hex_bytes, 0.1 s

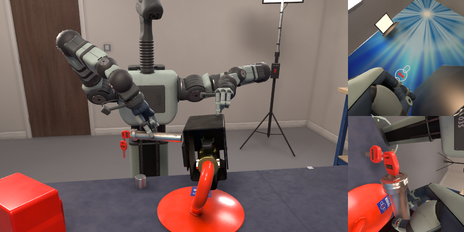R -68 329 838, 48 76 -45, 19 40 89, 20, tips 12 24 104, 20 55 106, 6 58 106, -9 36 47. L 137 251 824, -16 71 -69, 16 71 69, 0, tips 17 -37 68, 14 -40 105, 5 -37 62, -9 -34 56. Camera 565, 0 30 95, 100 0 0

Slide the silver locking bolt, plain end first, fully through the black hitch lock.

80780A807800800800EF58008008008008008008008008008008008007FE8007F8800800800FFF800800800800800800800800800800800800
